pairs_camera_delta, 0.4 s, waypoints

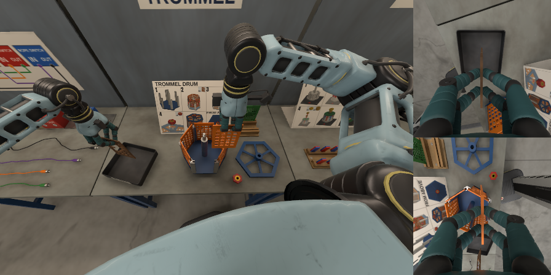R 68 -36 436, 0 55 83, 2 83 -55, 0, tips 19 -6 130, 19 7 130, -19 7 130, -19 -6 131. L -380 9 538, 0 55 83, 26 -80 54, 0, tips 19 6 131, 19 -8 130, -19 -8 130, -19 6 130. Base. Camera 694, 0 -55 -83

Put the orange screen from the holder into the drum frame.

R: position x=-77 y=+35 z=-12 rotation rx=-0.2 ry=-0.2 rz=+0.1 thumb thumb_x=+0 thumb_y=+18 thumb_z=-10 index index_x=+0 index_y=-32 index_z=-22 middle middle_x=+0 middle_y=-31 middle_z=-21 ring ring_x=+0 ring_y=+31 ring_z=-21 | L: position x=-1 y=+0 z=+0 thumb thumb_x=+0 thumb_y=-14 thumb_z=-7 index index_x=+0 index_y=+25 index_z=-15 middle middle_x=+0 middle_y=+22 middle_z=-13 ring ring_x=+0 ring_y=-21 ring_z=-12 | base forward=+0 left=+0 turn_left=+0.0
